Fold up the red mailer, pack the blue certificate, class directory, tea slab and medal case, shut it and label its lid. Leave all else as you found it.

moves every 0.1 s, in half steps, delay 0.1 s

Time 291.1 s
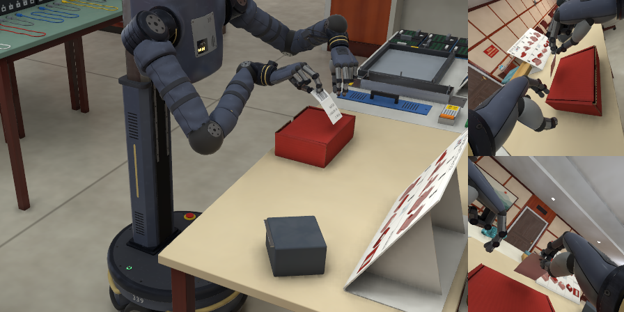C528 R563663665574553458546415473000t514542623i523552625m506553624r490543556l478542551e483679620 L585675695502597475491525596056t515489625i524418625m506418626r490460566l478461560e555667797

Re487478500 Le486480504
R500498500e491482500 Le489482503
Re493484501 L500498500e492486503
Le495490502
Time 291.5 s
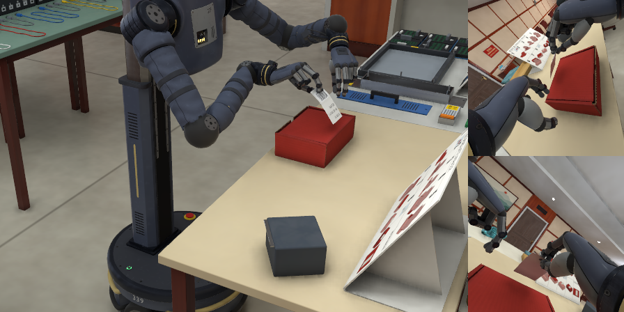C528 R563663665574553458546415473000t514542623i523552625m506553624r490543556l478542551e481676620 L585675695502597475491526596056t515489625i524418625m506418626r490460566l478461560e553664797

Rt500516494i498492497m499491496
hold
hold
hold
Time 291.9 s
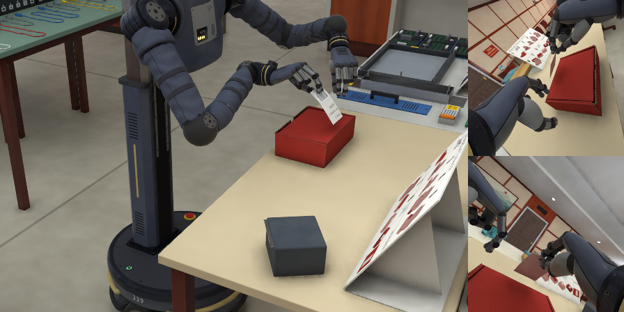C528 R564663665573553458546415473000t514542624i523552625m505552624r490543556l478542551e481674620 L585675695503597475491526596056t515489625i524418625m506418626r490460566l478461560e552663797

R496520503 Lt500496500i500505500m501506500
R493542505
R487546507 Lt500496500i500505500m500506500
R484540509498500499500 L496498495500498500500t500496500i500505500m500506500
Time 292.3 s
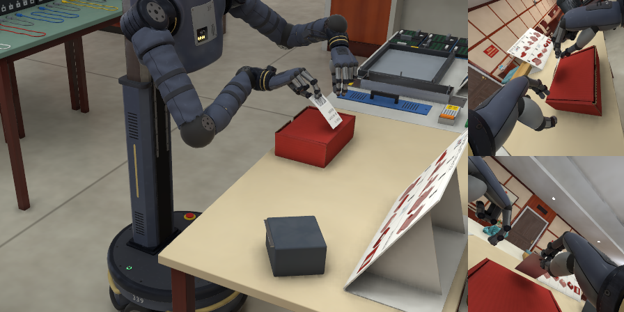C528 R562670666573553458546415473000t514542624i523552625m505552624r490543556l478542551e478677621 L585675695503597475491526596047t515485625i524423625m506424626r490460566l478461560e552662797

R483534511 L482496479505488503500t500496500i500505500m500506500
R482530509498500499500 L466492462510478503500t500496500i500505500m500506500
R483528507e490506502 L458488451512474502500t500495500i500505500m500506500
R486528506499500497500e493504501 L458490446512476502500t500495500i500505500m500506500
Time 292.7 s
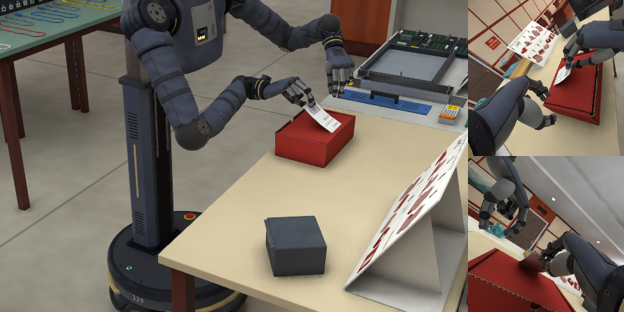C528 R558677668574552457545415474000t514542624i523552625m505552624r490543556l478542551e475679622 L579673688504598481478519596036t515481625i524429625m506431626r490460566l478461560e555665790

R488528505 L465498434511486501500t500495500i500505500m500506500
R490526506 L473508422506500501500t500494500i500505500m500506500
R493522505498500499500 L483516416502514501500t500494500i500505500m500506500
R494520503 L489520422500520500500t500494500i500505500m500506499
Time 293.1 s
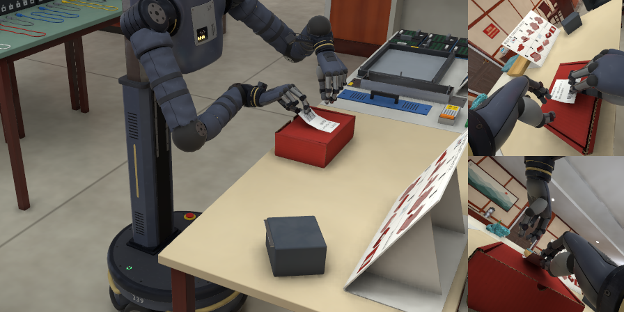C528 R556682669575550457544414475000t514542624i523552625m505552624r490543556l478542551e473681623 L572675672503599486476514596022t515474625i524435626m506439626r490460566l478461560e559668772

R496512503 L494512452500516500500t500494500i500505500m500507499
R499504502 Lt500494500i500506500m500506500
L500500500t500494500i500506500m500505500
L499500502t500494500i500506500m500505500
